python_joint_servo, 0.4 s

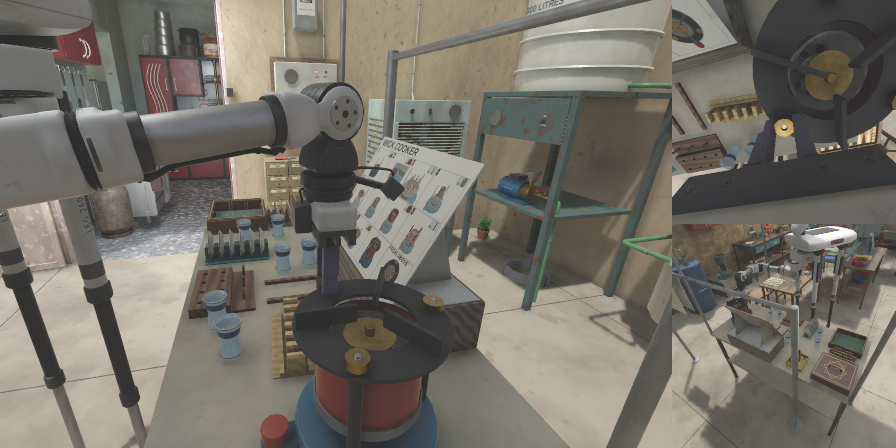R joints 48 96 -82 95 -84 97 -161, 769 -4 232, 0 0 -100, 49 -87 0, 24. Torso joints 687. Base. Camera 885 -407 471, -24 91 -35, 97 26 2
arm.servo_j([0.843, 1.669, -1.439, 1.662, -1.461, 1.698, -2.817])
arm.gripper.move(0.024)
torso.move(0.687)
base.move(0.000, 0.000, 0.000)

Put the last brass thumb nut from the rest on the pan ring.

arm.servo_j([0.850, 1.688, -1.468, 1.658, -1.449, 1.662, -2.085])
arm.gripper.move(0.000)
